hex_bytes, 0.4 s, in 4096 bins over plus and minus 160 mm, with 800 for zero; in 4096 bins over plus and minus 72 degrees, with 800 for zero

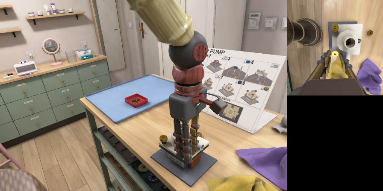R 88 366 407, 1 100 0, 74 -1 67, 32. Camera 466, -4 42 91, 99 11 0

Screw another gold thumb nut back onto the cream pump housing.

8068168037F37FB6FCDC6
